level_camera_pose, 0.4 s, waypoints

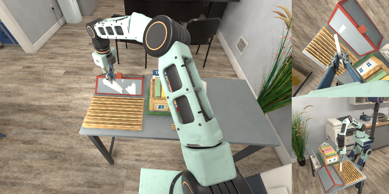R -194 545 567, 0 100 0, 55 0 83, 11. Base. Camera 730, 0 78 63, 100 0 0
R452636392500600500555500583011 B500500500

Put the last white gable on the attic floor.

R470634392500600500585500552000
